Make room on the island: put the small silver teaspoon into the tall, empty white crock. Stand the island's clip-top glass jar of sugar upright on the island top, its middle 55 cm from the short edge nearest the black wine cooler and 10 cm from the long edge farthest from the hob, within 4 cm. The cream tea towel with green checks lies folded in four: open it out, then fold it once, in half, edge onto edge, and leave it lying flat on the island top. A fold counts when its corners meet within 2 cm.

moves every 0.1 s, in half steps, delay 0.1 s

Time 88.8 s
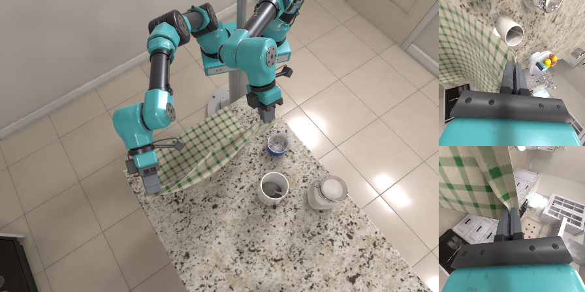C567 R441680292518552416543419460002 L525680345517589457549454426003

R507560487514500503500 L507560487517500506500
R494550506520500503500 L497550506523500509500
R484538524525500506500 L484538524528500512500
R473530538530500507500 L474530539530500510500
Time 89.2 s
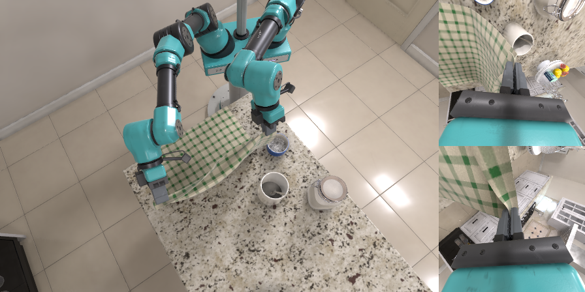C567 R442691290517560422545425452002 L526691343513594468551466421003

R467526549532500508500 L468528550530500510500
R462526556535500508500 L464526557524500510500
R460528559535500508500 L461528560520500509500
R457532562535500508500 L460530562517500506500
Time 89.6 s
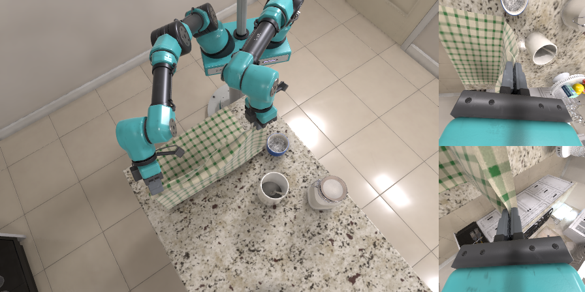C567 R435697300513578438549441436002 L519697353505599487553486416003

R458532563537500509500 L460530562514500506500
R461534560535500508500 L461532560511500506500
R464536555532500505500 L465534556508500503500
R470534543527500505500 L473534543
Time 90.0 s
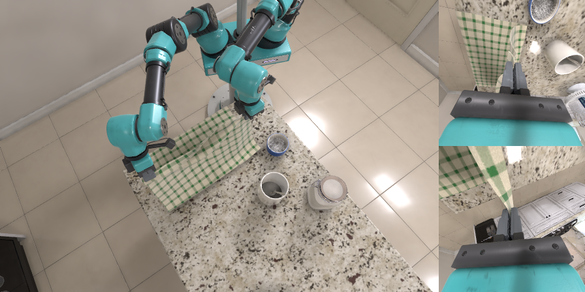C567 R426704313509591460551462423002 L510704367501600497553497415003

R477530534520498503500 L477530534504500501500
R486522522513500502500 L486522520
R491516514507500502500 L491514511
R497506506504500501500 L497506506
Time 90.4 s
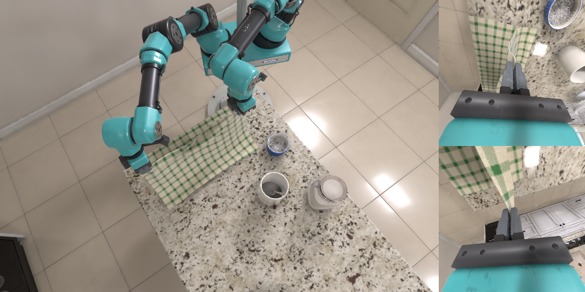C567 R421711321507597475552475418002 L505711374500600501553500415003

hold
hold
R500500500
hold
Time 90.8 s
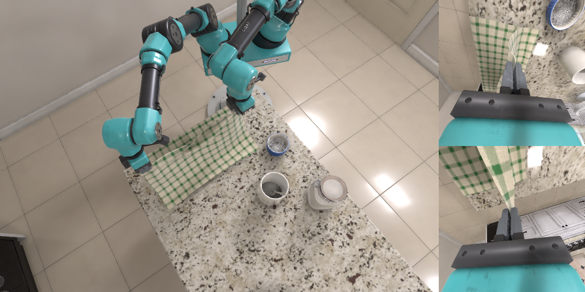C567 R421712321506597477552477418002 L505712375500600500553500415003

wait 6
R499496501
R499492501
R499484504497500500500
R499480504496500499500
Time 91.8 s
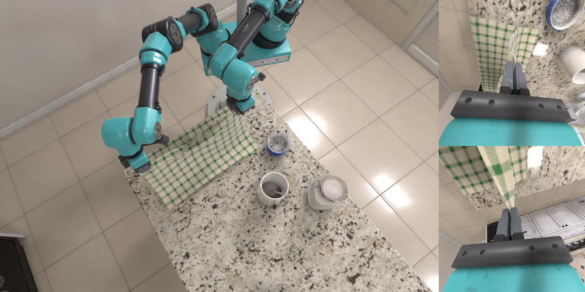C567 R420711322506597476552477418002 L505712375500600501553500415003

R497476506496500499500
R496480504
R496482504497500500500
R499490501
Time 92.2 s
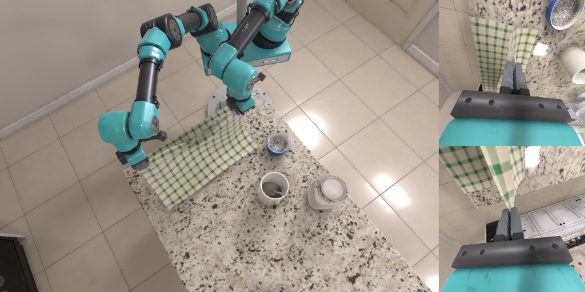C567 R420706323507596474552474419002 L505712375500600500553500415003

R500494503
R500498500
hold
hold
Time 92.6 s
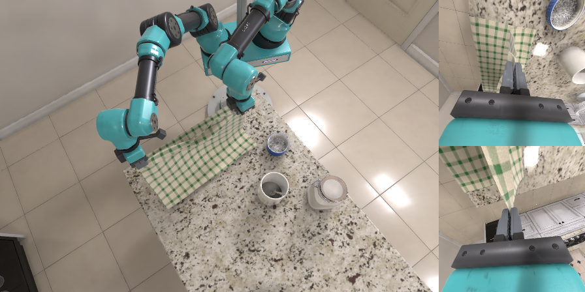C567 R420705323507596473552473419002 L505712375500600500553500415003

hold
hold
hold
hold
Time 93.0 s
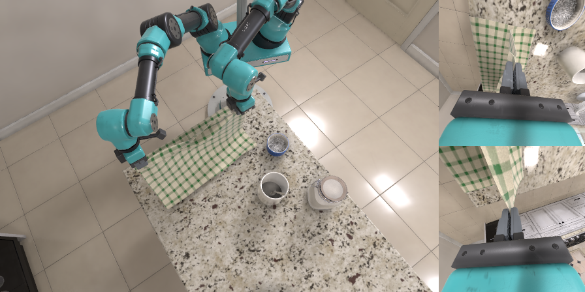C567 R420705323507596473552473419002 L505712375500600500553500415003

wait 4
R503498494497500500500 L503496494
R510492487493500498500 L509490489497500500500
R519486476487500498500 L516480476496500499500
R526480464480500497500 L523470466496500499500
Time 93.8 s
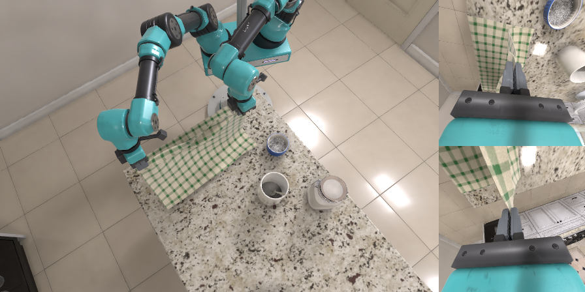C567 R422703320508594468552469420002 L507709372501600499553499415003

R532478452476500495500 L530466457496500499500
R538474447473500495500 L533460451493500498500
R540476444470500495500 L535464447490500496500
R540478441468500492500 L536470445487498496500
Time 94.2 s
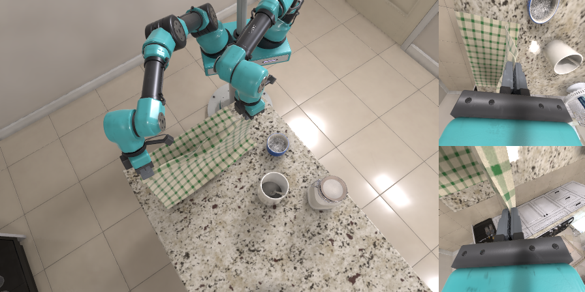C567 R428699311510588453551455427002 L513702363502600495553495415003

R539482440466500491500 L538480441486500494500
R539490440466500494500 L538486441482500493500
R535494450470500495500 L533490448482500493500
R526494464479500495500 L523492464487500496500
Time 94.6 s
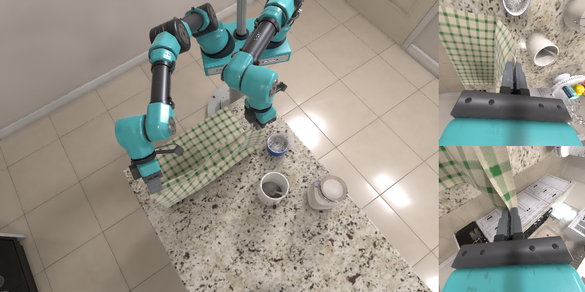C567 R437695298514573433548436440002 L521698351506598484553483417003

R504494490493500498500 L504494490500500500500
R488496517508500503500 L490494518510500504500
R473498541523500506500 L474498542517500506500
R465504556531500506500 L467502555521500507500
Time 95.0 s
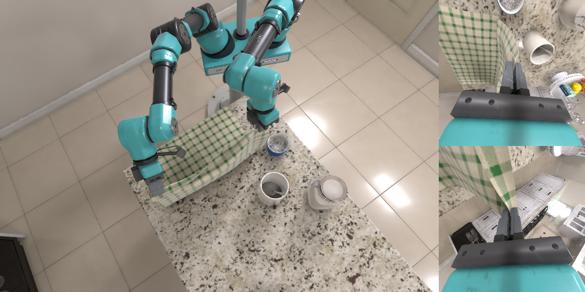C567 R436694299513575435549438439002 L520697352505599487553487416003

R460510562534500506500 L461510560518500507500
R461516560535500508500 L462518562514500506500
R464524555532500508500 L465522556510500504500
R467528552530500505500 L467524552506500503500
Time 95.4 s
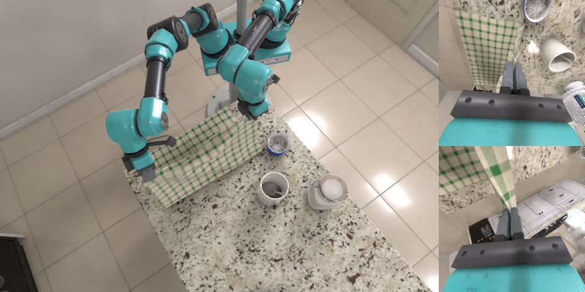C567 R428698312509589455551457426002 L512700365501600498553498415003

R468530548527500505500 L471528548504500501500
R471530542523500506500 L474530542
R477528536520500506500 L478528535
R481526529517500503500 L483522528
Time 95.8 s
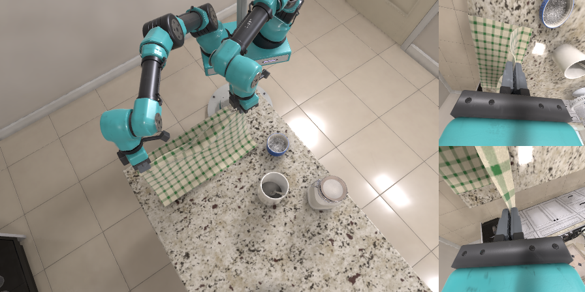C567 R422703320506595469552470420002 L507706373500600500553500415003

R488518520513500502500 L487516518
R493510513 L491510511
R497506506 L497504506
R497502503501500501500
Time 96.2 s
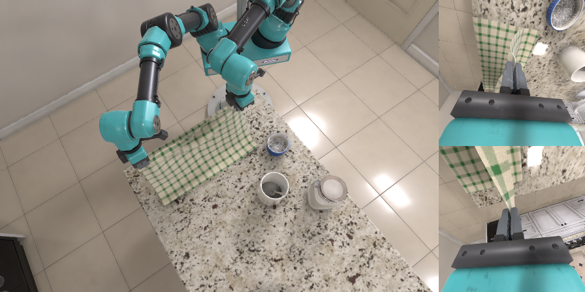C567 R420707324505597476553477418002 L504709377500600500553500415003

hold
hold
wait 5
L499502501
R497506503501500499500 L497508506
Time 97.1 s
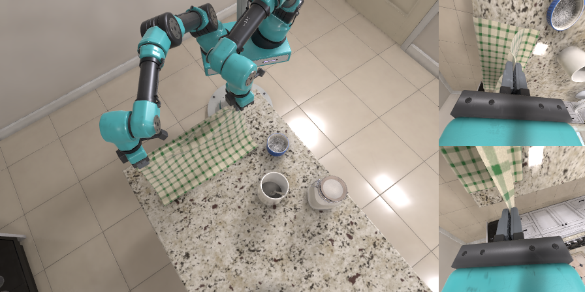C567 R420707324505597476553478418002 L504709377500600500553500415003

R493516510503500500500 L494516511
R486530520507500502500 L487530518
R481542527510500502500 L481542527
R477556534511500503500 L477554534
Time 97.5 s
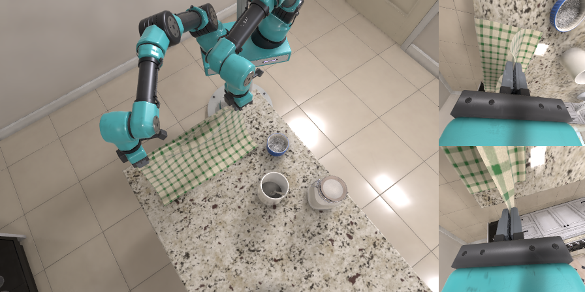C567 R418712327504598480553481417002 L502714380500600500553500415003

R475560538511500503500 L475562538
R474562539513500502500 L474564539
R474564539513500502500 L474562542
R474562539511500503500 L474560542
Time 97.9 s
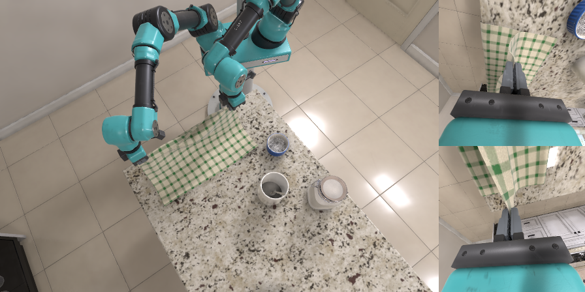C567 R413723334503599488553488416002 L497726387500600500553500415003

R474560536510500502500 L474558539
R475558535510500502500 L474556536
R474560534508500503500 L475556538
R478558532507500502500 L477556536
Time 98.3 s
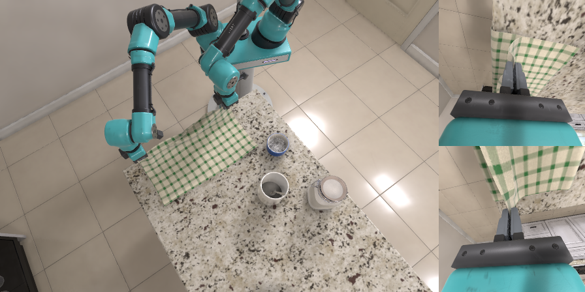C567 R407738343501600496553496415002 L491740397500600500553500415003

R478556532506500500500 L477552534
R481552527 L480548531
R483550525501500501500 L483546528
R484546521 L483542525
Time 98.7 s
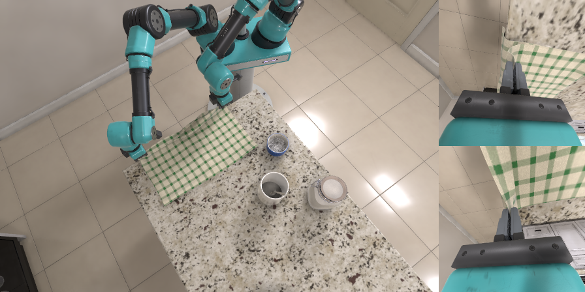C567 R402750349501600499553499415002 L486751404500600500553500415003

R487542518 L484540524
R488540517 L487536521
R490536515 L490534518
R493528513 L491530517
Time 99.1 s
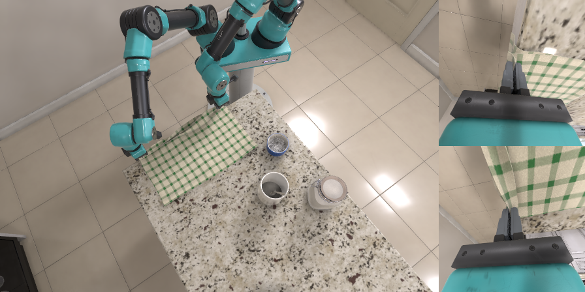C567 R400759353500600500553500415002 L483759408500600500553500415003

R494524511 L491524514
R496516507 L494514508
R499510504 L497510506
R499504501
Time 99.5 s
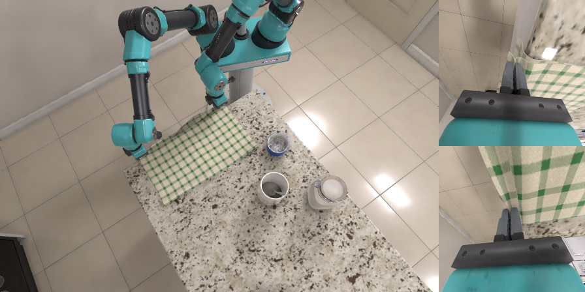C567 R398764355500600500553499415002 L482764411500600500553500415003

hold
hold
hold
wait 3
R499502501500500500504 L499500501500500500515
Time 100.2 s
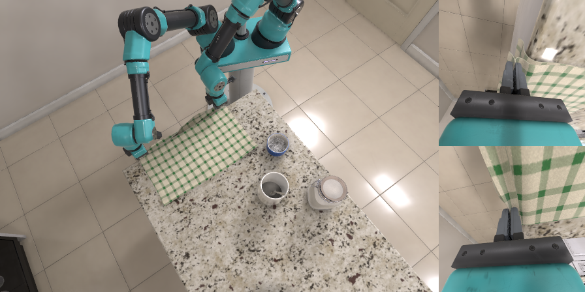C567 R398764355500600500553499415002 L481765411500600500553500415003

R499500504500500500511 L497500503500500500511
R497500506 L496500507
R496500507500500500513 L494498508501500499512
R493500510 L493498510
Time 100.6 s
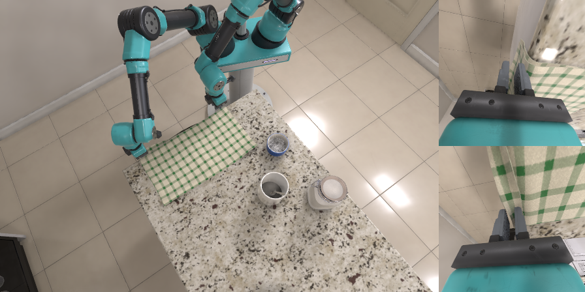C567 R398764356500600500553500415017 L481765413500600500553500415014

R493498510500500500514 L493498510500500500522
R494492508 L496494510
R496486510500500500508 L496484510500500500510
R496470507 L496470507
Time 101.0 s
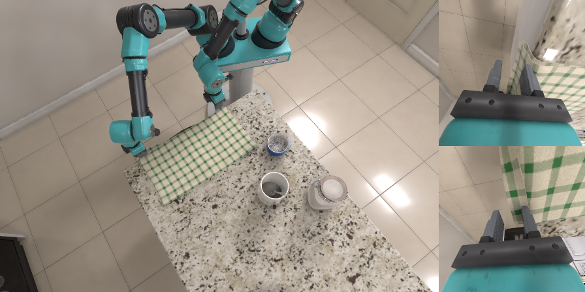C567 R396763358500600499553499415040 L480764415500600500553500415040

R499456504500500500508 L496456501500498500507
R506450497500490500500 L499450493500490500500
R516456490501478499510 L503454483500480500510
R529466478501460499500 L509464461500460500500
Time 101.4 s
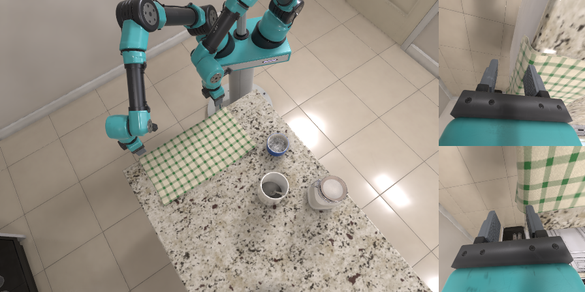C567 R397753358501600500560499420058 L479753413500600500559500420058

R541476468500444500511 L514474445500444500512
R551482461500436500500 L515482435500434500500
R551484461500432500511 L515484432500432500512
R553488460500430500500 L515488429500430500500
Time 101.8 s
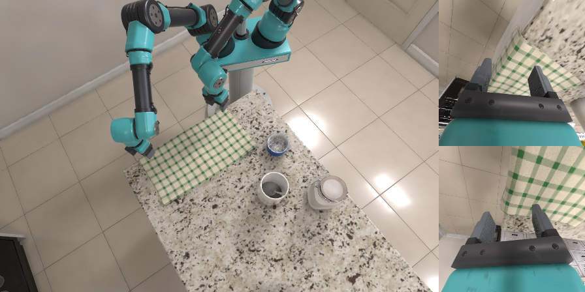C567 R408748351500600500589500455078 L482748400500600501589500455079

R553492460500430500500 L515492432499430501500
R554506461500432500500 L514502431499432501500
R554514464500432500500 L511512431500432500500
R554524464500430500500 L511522431500430500500
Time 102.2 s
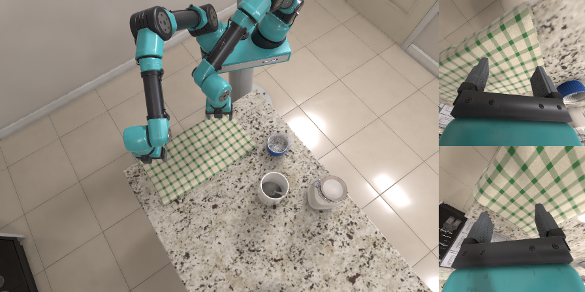C567 R419749342500600500600500506079 L485748385499600501600501506080

R556528465500432500500 L511526434499432499500
R547532471500442500500 L509530441499442499500
R536534479499454499500 L506534455500454500500
R520540486499472499500 L505540473499472501500
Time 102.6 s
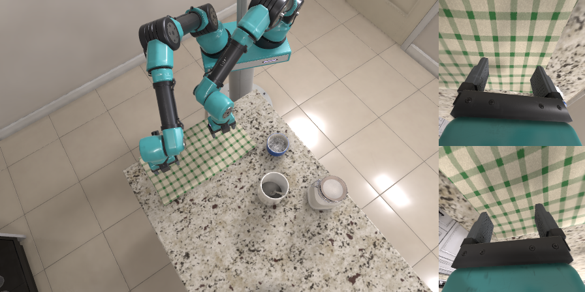C567 R429756336500600500588500548079 L487755372500600501587500549080

R509542494500488500500 L502542490499488501500
R501534499 L500532497
R500522500 L500522497
R500508500 L500510500
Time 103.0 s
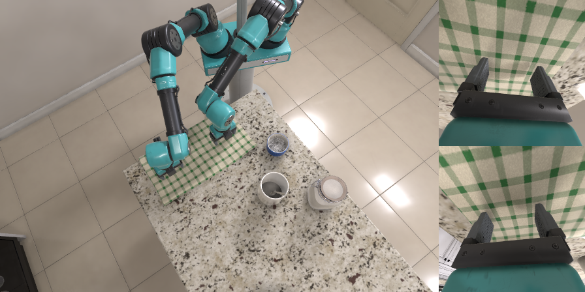C567 R431763335500600500585500553079 L487762371499600500585501553080

hold
R500500500
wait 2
R500504500 L500504500
R500508500 L500508500
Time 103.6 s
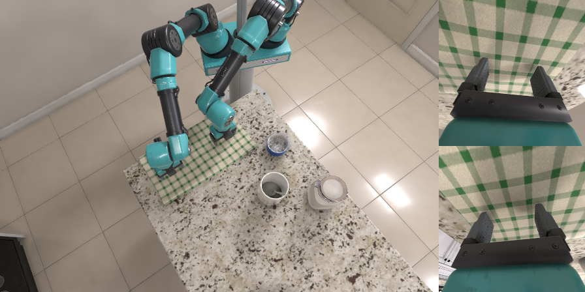C567 R431763335500600500585500553079 L488762371499600500585501553080

R500508500 L500508500
R500506500 L500506500
R500506500 L500506500
R500506500 L501506499
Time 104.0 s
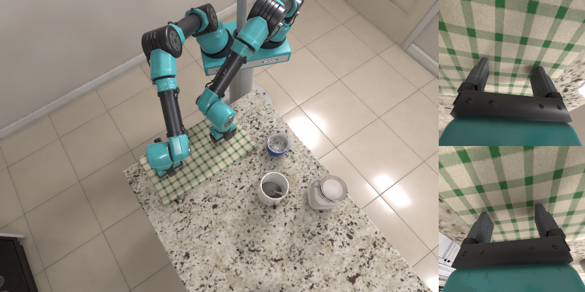C567 R431765335500600500585500553079 L488764371499600500585501553080

R503506497 L501504496
R506506492 L506506492
R512506483 L510506485
R516506476 L516506476
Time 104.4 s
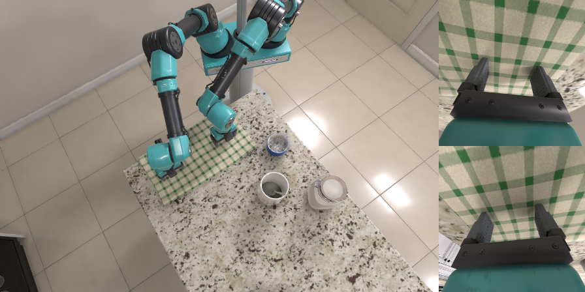C567 R432765333500600500585500553079 L489764369499600500585501553080

R520506469 L519506468
R523506466 L522506465
R525506465 L523506464
R523506464 L523506464
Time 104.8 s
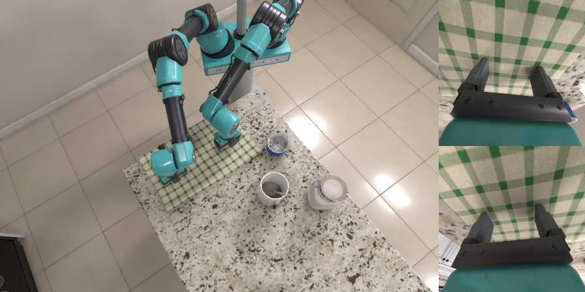C567 R436765327500600500585500553079 L493764362499600500585501553080

R525506462 L523506464
R526506464 L523506464
R526506464 L523506464
R523506464 L522506465
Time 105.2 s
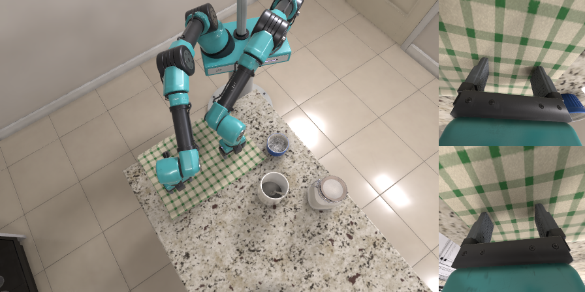C567 R441765319500600500585500553079 L498764355499600500585501553080

R522506468 L520506469
R520506472 L517506472
R514506480 L513506479
R509506486 L509506486
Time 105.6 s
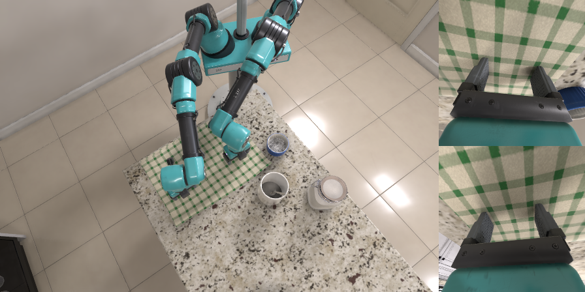C567 R444765313500600500585500553079 L501764349499600500585501553080

hold
hold
hold
R500500500 L500498500
R500488503 L499488501
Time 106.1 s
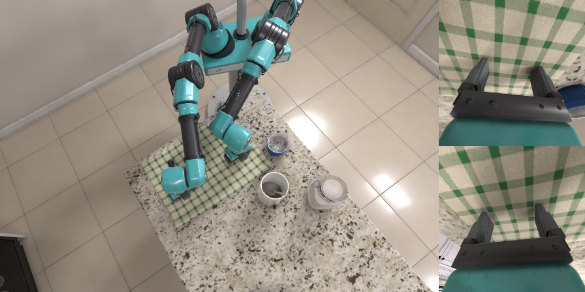C567 R445765312500600500585500553079 L502764348499600500585501553080

R499470504 L497468503
R496452507 L497452508
R491440517 L497440520
R487432527500502500503 L497432531500504500503
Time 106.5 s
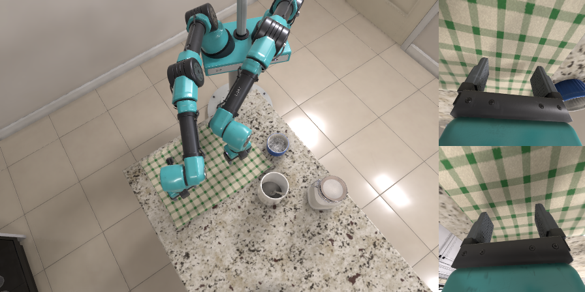C567 R444758314500600500585500553079 L502757350499600500585501553080

R480432539500506500500 L501432550500506500500
R474436551500508500500 L508436565501508499500
R471434562500510500500 L509434581500510500500
R469440566500510500503 L510440585500510500500
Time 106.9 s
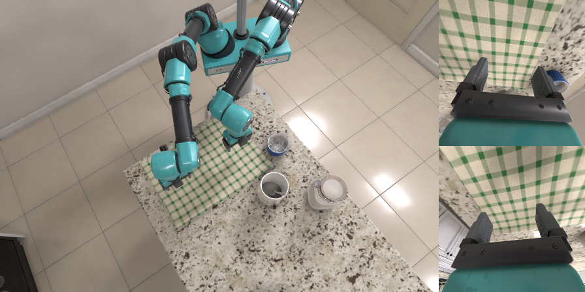C567 R440745322500600500587500550082 L502744360499600500587500550083

R466438569500510500500 L510438588500510500500
R465440567501512499500 L510440588501512499504
R466438569501512499500 L511438589501512499500
R466438569500512500503 L511438589501512499505
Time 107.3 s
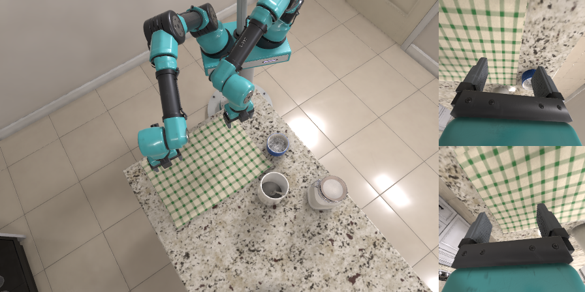C567 R433731336500600500591500542085 L504731379500600499591501542084

R466438569500510500500 L511438589500512500500
R466440569500510500500 L511440589500512500500
R466440569501512501500 L510438591501510499500
R466438569503512500504 L510436591503510500503
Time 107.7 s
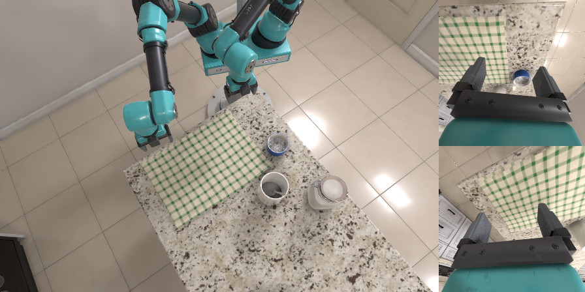C567 R425716353500600499594500534088 L507716401500600499594500533089

R466438569501510499500 L509438589503512500500
R466438569500510500500 L510440588501512499500
R471446562500510500500 L510446579501510499500
R475454552500510500500 L509452569500508500500
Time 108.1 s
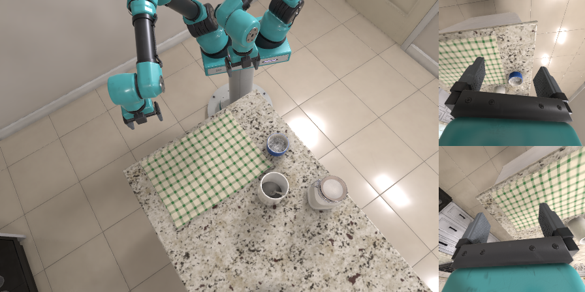C567 R418703368500600500597500526092 L509703420500600500597500525092

R483468534 L505466548500506500500
R490480521501502499500 L502478528501504499500
R496492510501502499500 L501490513
hold
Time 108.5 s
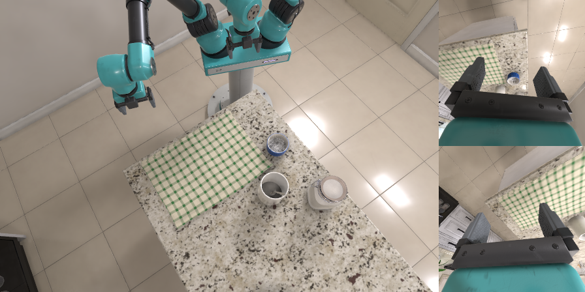C567 R415697375501600500598500522092 L510697429501600499598500521092

R500500500
hold
hold
hold
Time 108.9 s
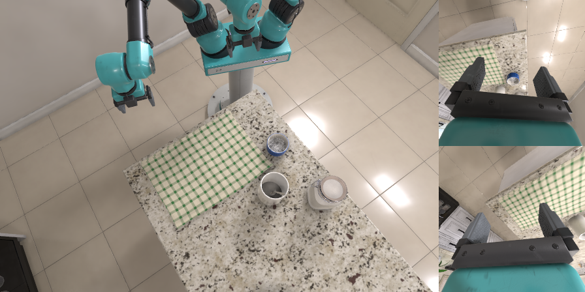C567 R414697375501600500598499521092 L510697429501600500598499521092

hold
hold
hold
hold
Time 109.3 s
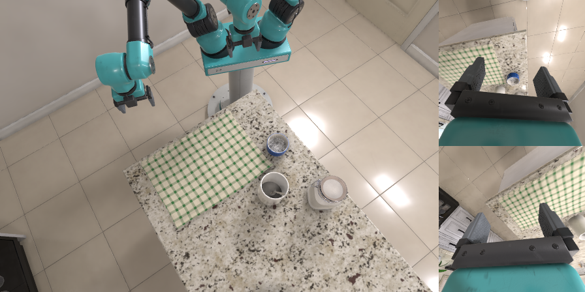C567 R414697375501600500598499521092 L510697429501600500598499521092

done
